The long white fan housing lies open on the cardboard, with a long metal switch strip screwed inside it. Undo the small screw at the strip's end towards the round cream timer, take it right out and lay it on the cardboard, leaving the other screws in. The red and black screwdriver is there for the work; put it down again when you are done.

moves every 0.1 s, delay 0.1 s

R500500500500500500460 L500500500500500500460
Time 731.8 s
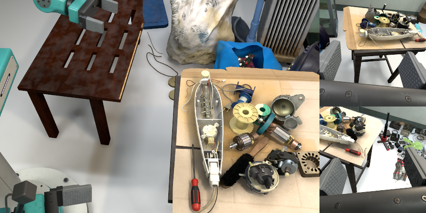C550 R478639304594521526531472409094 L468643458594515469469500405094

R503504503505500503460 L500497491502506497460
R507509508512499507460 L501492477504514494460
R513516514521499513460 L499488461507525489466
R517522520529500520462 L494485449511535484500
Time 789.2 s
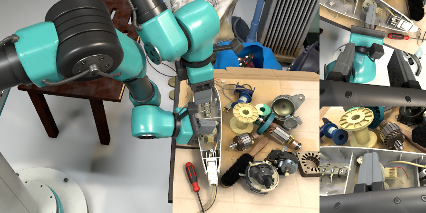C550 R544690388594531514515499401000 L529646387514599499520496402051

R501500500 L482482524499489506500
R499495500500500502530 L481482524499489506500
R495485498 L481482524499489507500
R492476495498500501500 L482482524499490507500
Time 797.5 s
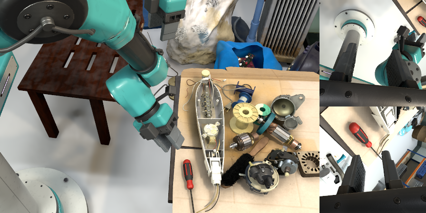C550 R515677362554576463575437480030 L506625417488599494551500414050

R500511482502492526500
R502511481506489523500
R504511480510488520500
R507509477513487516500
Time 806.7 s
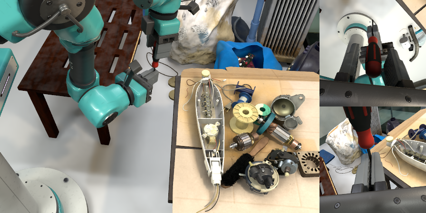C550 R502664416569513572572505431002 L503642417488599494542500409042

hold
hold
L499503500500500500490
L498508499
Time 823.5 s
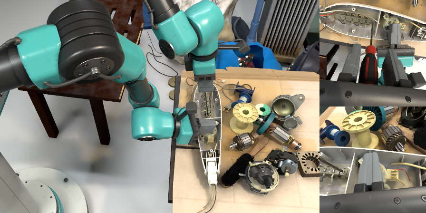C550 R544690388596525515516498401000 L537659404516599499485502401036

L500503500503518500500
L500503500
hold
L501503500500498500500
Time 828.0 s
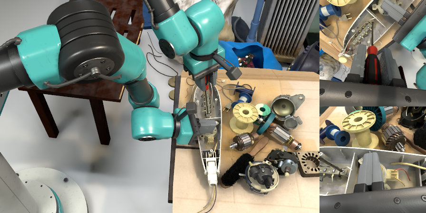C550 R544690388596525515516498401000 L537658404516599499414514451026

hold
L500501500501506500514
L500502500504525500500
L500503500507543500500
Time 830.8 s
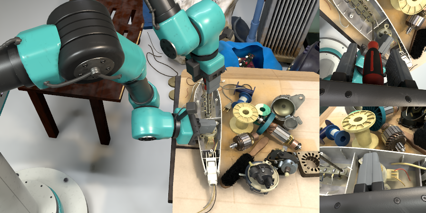C550 R544690388596525515516498401000 L537658404515599499550492414048

L501503500509552499488
L501503500509553499500
L500503500508547500464
L500503500504527500500
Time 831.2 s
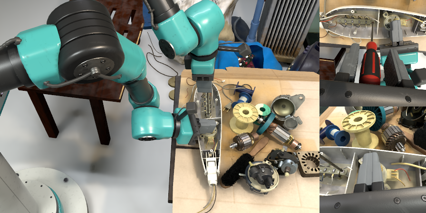C550 R544690388596525515516498401000 L537658404516599500473504404038

hold
L501502500500500500500
L501502500500498500500
L501502500499496500500
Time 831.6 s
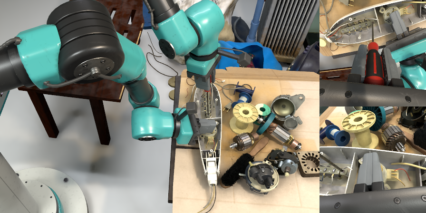C550 R544690388596525515516498401000 L537658404516599500451508413021

L501502500498491500500
L501502500496473500500
L500502500493455501500
L500502500492448501500
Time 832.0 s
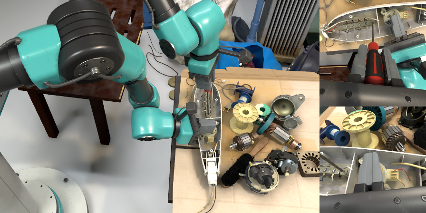C550 R544690388596525515516498401000 L537658404516599499469505405021

L500502500492448501500
L501502500492447501500
L501502500492447501500
L500502500492446501500
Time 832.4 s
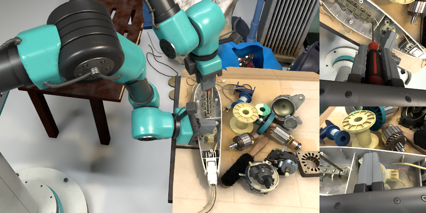C550 R544690388596525515516498401000 L537658404516599499544493410021

L500502500492447500500
L500502500492447501500
L501502501492447501500
L500502500492448501500
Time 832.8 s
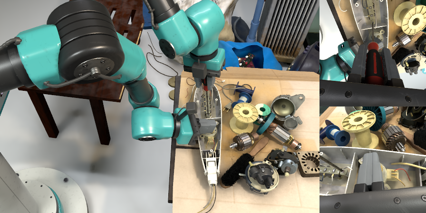C550 R544690388596525515516498401000 L537658404516599499594485470021

L500502500492447501500
L500502500492448501500
L500502501491448501500
L500502500491446501500
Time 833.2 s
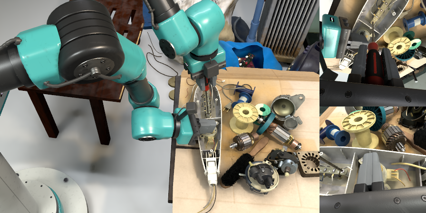C550 R544690388596525515516498401000 L537658404516599499587486547021

L500502500492448502500
L500502500491447502500
L500502500491447501500
L500502500491448501500
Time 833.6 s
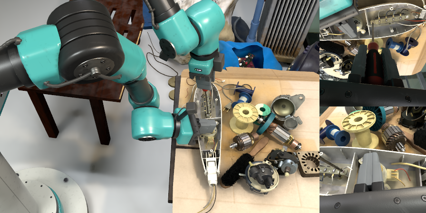C550 R544690388596525515516498401000 L537658404516599499527497596021

L500502500491448501500
L500502500491447501500
L500502499491446501500
L500502500491447501500
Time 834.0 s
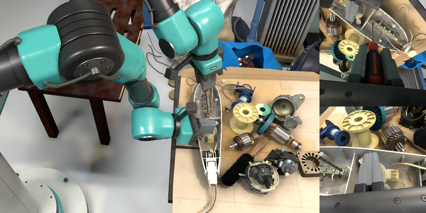C550 R544690388596525515516498401000 L537658404516599499451509587021

L501502500491447501500
L501502500491447501500
L500502499491447501500
L500502499491447500500
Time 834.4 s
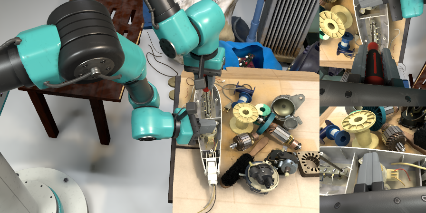C550 R544690388596525515516498401000 L537658404516599500405516525021

L500502500491447500500
L501502500493459501500
L501502500496479501500
hold
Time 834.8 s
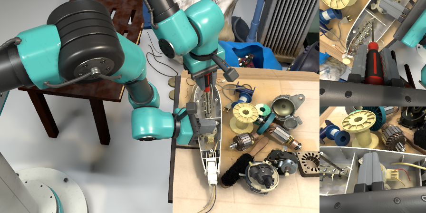C550 R544690388596525515516498401000 L537658404516599499412514454021

hold
L500500500500500500500
hold
hold
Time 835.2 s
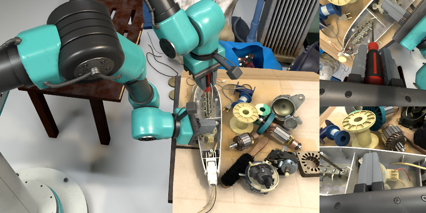C550 R544690388596525515516498401000 L537658404516599500414514451021

hold
L501500500500500500514
L501500500500500500513
hold
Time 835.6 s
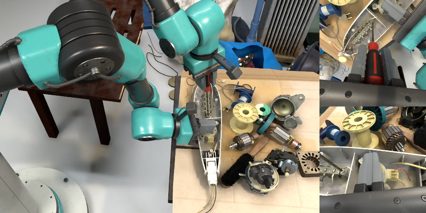C550 R544690388596525515516498401000 L537658404516599499414514451025

hold
L500501500500501500514
L500501500502516500500
L501502500506536499500
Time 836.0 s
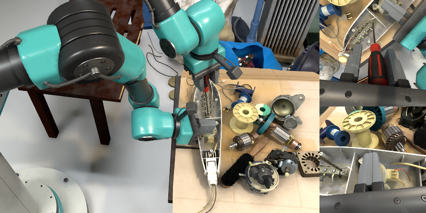C550 R544690388596525515516498401000 L537658404516599499414514451037

L501503500508547499500
L500503500508550500500
L500503500508551500500
L500503500508550500500
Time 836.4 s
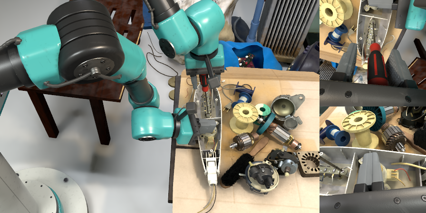C550 R544690388596525515516498401000 L537658404516599499402516514048

L500502500508551500500
L501502500508549500500
L500502500508550499500
L500502500508551499500
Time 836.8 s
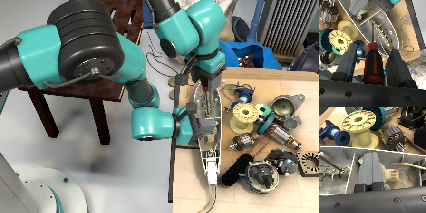C550 R544690388596525515516498401000 L537658404516599499440510579048

L500502500508550500500
L500502500508549500500
L500502500508549500500
L501502500508550500500
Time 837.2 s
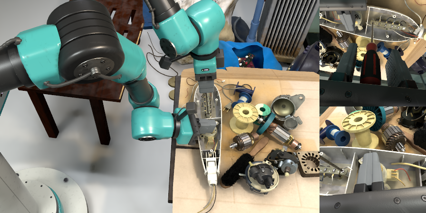C550 R544690388596525515516498401000 L537658404516599499512499599048

L501502500508550500500
L500502500508550499500
L500502500508550499488
L500502500508550500500
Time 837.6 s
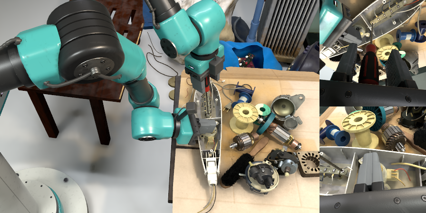C550 R544690388596525515516498401000 L537658404516599499577488563048

L501502500507547500465
L501502500505531500500
L500502500502511500500
L500502500500501500500
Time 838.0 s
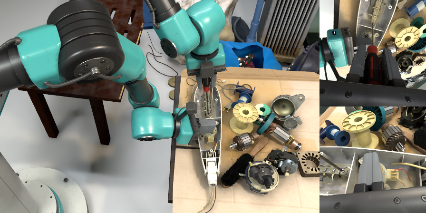C550 R544690388596525515516498401000 L537658404516599499599485503024

R499509499
L500502500499497500500
L500502499499493500500
L501502499496477501500
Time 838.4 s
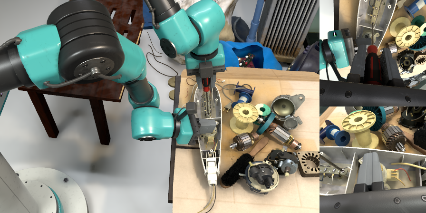C550 R544690388596525515516498401000 L537658405516599499599484503023

L501502500493458501500
L500502500491449501500
L500502500491448501500
L501502499491448501500
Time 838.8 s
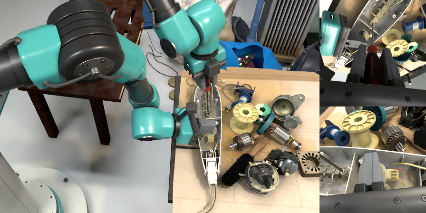C550 R544690388596525515516498401000 L537658404516599499583487554023

L501502499491447501500
L500502500491446500500
L500502500491447500500
L501502500491449501500
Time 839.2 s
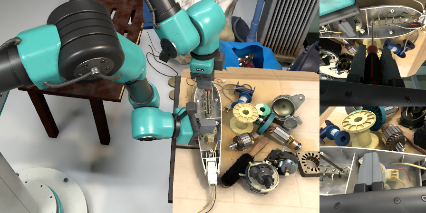C550 R544690388596525515516498401000 L537658404516599499520498598023

L501502500492448501500
L501502500492450500500
L501502500492449500500
L501502500492449500500
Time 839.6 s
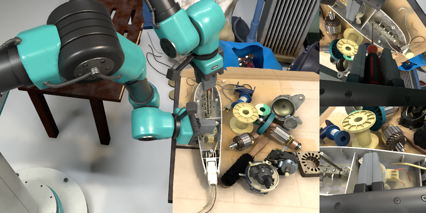C550 R544690388596525515516498401000 L537658404516599499447509584023

L501502500492450500500
L501502500492449500500
L501502500492447501500
L501502500492448501500
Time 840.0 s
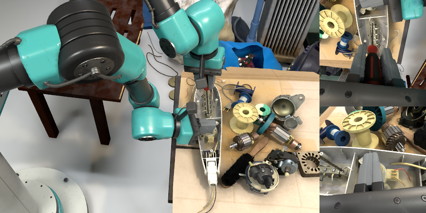C550 R544690388596525515516498401000 L537658404516599499404516522023

L501502501492447500500
L501502501494461500500
L501502500497482500500
L500502500
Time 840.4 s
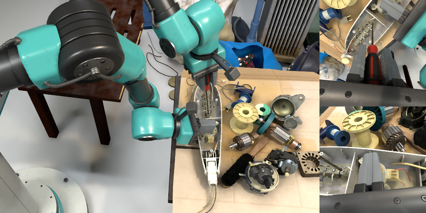C550 R544690388596525515516498401000 L537658404516599499413514453023

hold
hold
L501501500501502500500
L501500500501505500500
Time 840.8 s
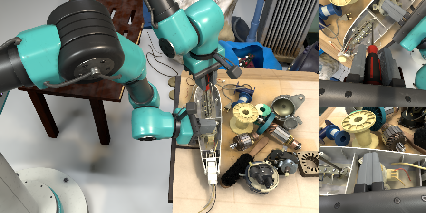C550 R544690388596525515516498401000 L537658404517599499415514450023

L500498500501505500500
L500496500
R500508499499500504500 L500494500
R501506499500500508500 L499492500
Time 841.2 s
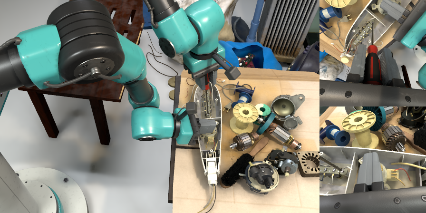C550 R544690388596525515516498401000 L537657404516599499412514455023

R503505499500500511500 L496486501
R503504500499500511500 L493479503
R502502500500500508500 L497471508493496496500
R500499500500500504530 L506466514482490489500
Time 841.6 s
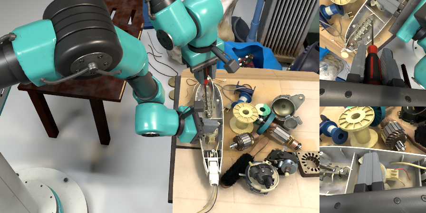C550 R546690388592537515516500401000 L535651405517599499412515455023

R496493499 L516474519476487483500
R491484498 L524488523474486479500
R489482495 L523502520477489481500
R489486492 L515508515484492485500
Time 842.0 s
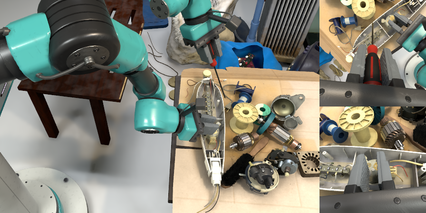C550 R544687388591540515516500401021 L541641412541588475425517436023

R490491490500500501500 L510511510491495490500
R489492490500500502500 L508512510493496491500
R489491489499500502500 L507513510492496491500
R487492485499500502500 L506515511491495490500
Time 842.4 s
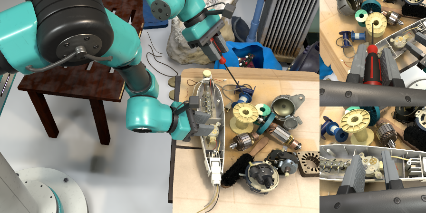C550 R539682384590541515516500401030 L546645418559573464434517427023

R480493473499500504500 L504525518487492487500
R472494462499500506500 L500534525484489484500
R467493459499500506500 L494535531484486483500
R464492459499500506500 L488535535485484483500
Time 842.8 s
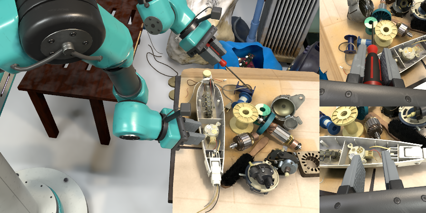C550 R530678372587547514516500401030 L548655425575553460447514417023

R462491460499501506500 L483533540486482483500
R463491463499501506500 L477531543488481483500
R471493472499500505500 L471528544490481483500
R480496481500500504500 L471529541492483485500
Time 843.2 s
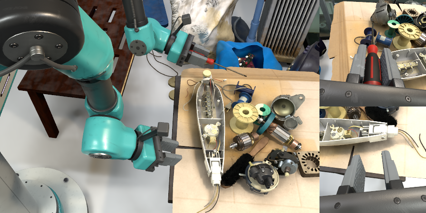C550 R514674355583555513516500401030 L540670443594523475473506404023

R490498491 L481537530495487489500
L492541518497492493500
R500500500 L500538508499496497500
L503528502
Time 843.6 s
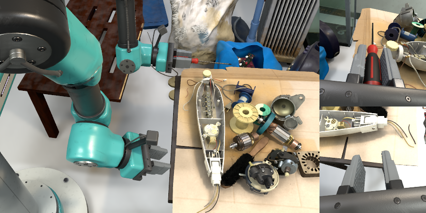C550 R508673350581557513516500401030 L532685456600505493492500400023

L503515499
hold
hold
hold
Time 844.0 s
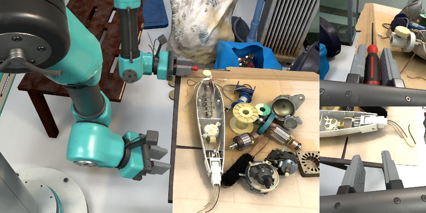C550 R508673350581557513516500401030 L532693456600505494494500400023

L500501500
L500503500
L500504500
L500504500
L500505500
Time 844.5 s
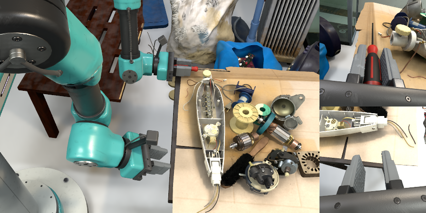C550 R508673350581557513516500401030 L533694456600505494494500400023

L500505500
L500505500
L500504500
L500504500
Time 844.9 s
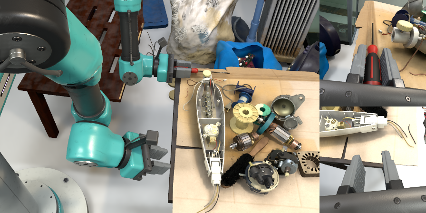C550 R508673350581557513516500401030 L533696456600505494494500400023

L500500500
hold
hold
hold
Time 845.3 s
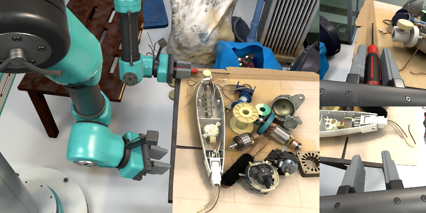C550 R508673350581557513516500401030 L533696456600505494494500400023

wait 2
L500500500500500500515
L500500501500500500511
hold
L500500500
L500499500
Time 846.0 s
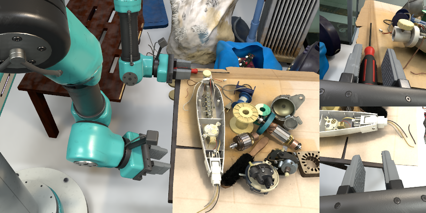C550 R508673350581557513516500401030 L533696457600505494494500400034

L500496500
L499490500
L497482500
L497474498
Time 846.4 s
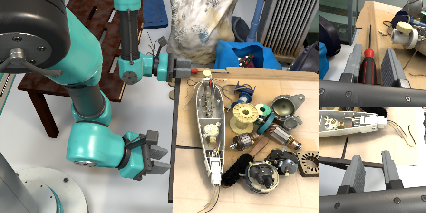C550 R508673350581557513516500401030 L532694457600505494494500400034

L502467492500503501500
L509464483501507503500
L520470472502511506500
L527480460503514508491
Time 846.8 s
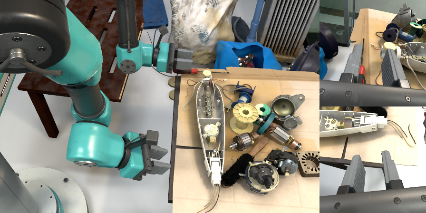C550 R508673350581557513516500401030 L533680453599507489489501401034

L525490451503516511500
L520498447504517513500
L514504445506517514500
L509508444507517515500
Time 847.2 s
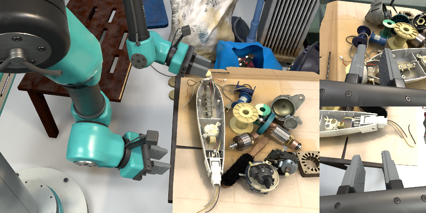C550 R508673350581557513516500401030 L544675432592523467466502406025

L503511444508517516500
L498515451509515514500
L493519469505509510500
L491520484502504506500
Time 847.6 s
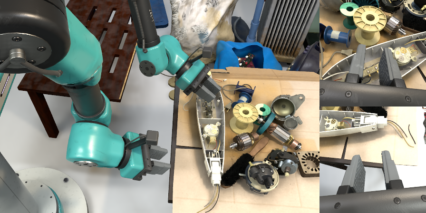C550 R508673350581557513516500401030 L546680409574547451444502417025

L494512494
hold
hold
L500500500500500500486
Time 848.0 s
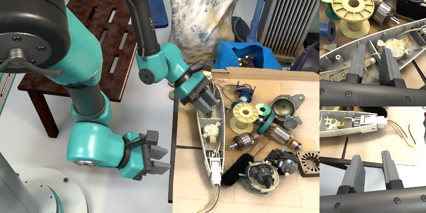C550 R508673350581557513516500401030 L544685405569551449441500419025

L502501498500500501500
L504502496
L504504494
L503505495
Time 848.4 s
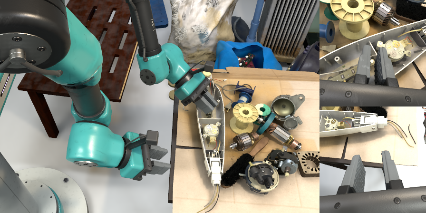C550 R508673350581557513516500401030 L545685404569552449441500419011

L502504497
L501504499
hold
hold
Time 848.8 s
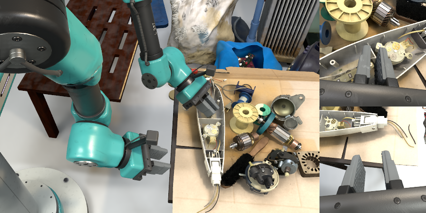C550 R508673350581557513516500401030 L546687402569552449441500419011

hold
L500501500
L500502500
L500502500
L500502500
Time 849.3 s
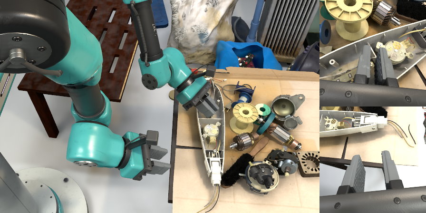C550 R508673350581557513516500401030 L546688402569552449441500419011

L500503500
L500503500
L500499500
hold
